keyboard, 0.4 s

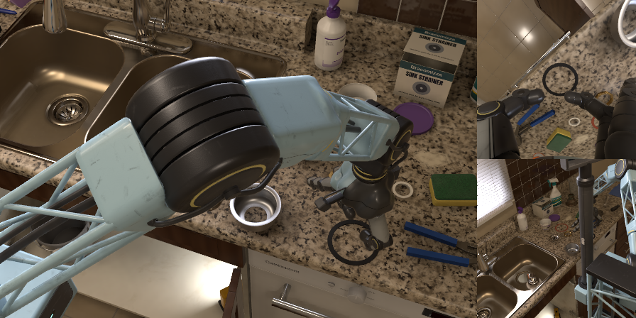R 190 1019 622, -1 100 0, -42 0 91, 34, tips 0 -33 158, 30 122 160, 0 24 160, -30 122 160. Camera 2028, -3 79 61, 100 4 0

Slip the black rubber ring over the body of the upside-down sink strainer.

> d31 f50 s16 q3 x9 thumb 0 5 0 middle 0 -3 -1
